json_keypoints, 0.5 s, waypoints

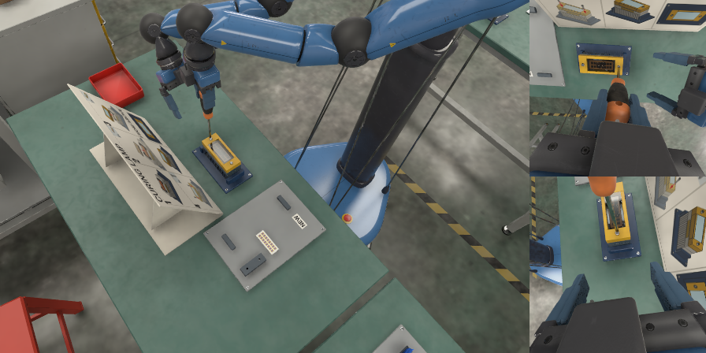R 512 -294 952, 0 57 -82, 100 0 -1, 92. L 521 -201 1078, 0 1 -100, -17 -99 -1, 31. Base. Camera 844 347 1824, -35 -34 -88, -76 65 5
{"right": {"points": [512.7, -363.2, 1050.5, 456.5, -294.1, 952.6, 568.1, -294.3, 952.0]}, "left": {"points": [521.1, -201.3, 1197.7, 516.5, -225.7, 1077.6, 525.0, -175.4, 1077.8]}, "base": [0.0, 0.0, 0.000]}

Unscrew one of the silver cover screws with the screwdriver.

{"right": {"points": [512.6, -363.1, 1050.6, 456.4, -294.0, 952.7, 568.0, -294.3, 952.1]}, "left": {"points": [519.0, -201.5, 1197.4, 511.2, -205.9, 1077.3, 528.8, -195.4, 1077.5]}, "base": [0.1, -0.1, 0.000]}
